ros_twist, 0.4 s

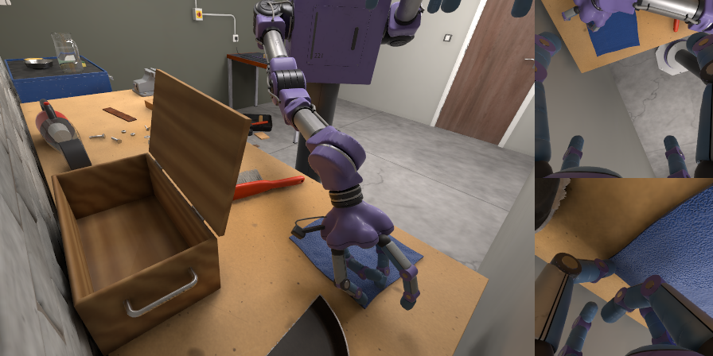R 884 -79 19, 43 30 -85, -57 82 0, 39, tips 0 -29 179, -23 0 138, -1 29 179, -72 0 179. L 685 -7 500, 0 0 -100, -44 -90 0, 195, tips 0 110 179, 110 0 179, 0 -110 179, -110 0 179. Camera 1196 -324 478, -84 7 -54, 5 100 5

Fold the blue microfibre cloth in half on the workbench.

right_twist: {linear: {x: 0.001, y: 0.000, z: 0.000}, angular: {x: 0.00, y: 0.00, z: 0.00}}
right_gripper: {position: 0.009}
right_thumb: {thumb_x: 0.000, thumb_y: 0.040, thumb_z: -0.005}
right_index: {index_x: 0.000, index_y: 0.000, index_z: 0.000}
right_middle: {middle_x: 0.000, middle_y: -0.022, middle_z: 0.000}
right_ring: {ring_x: 0.000, ring_y: 0.000, ring_z: 0.000}
left_twist: {linear: {x: 0.000, y: 0.000, z: 0.000}, angular: {x: 0.00, y: 0.00, z: 0.00}}
left_gripper: {position: 0.195}
left_thumb: {thumb_x: 0.000, thumb_y: 0.000, thumb_z: 0.000}
left_index: {index_x: 0.000, index_y: 0.000, index_z: 0.000}
left_middle: {middle_x: 0.000, middle_y: 0.000, middle_z: 0.000}
left_ring: {ring_x: 0.000, ring_y: 0.000, ring_z: 0.000}
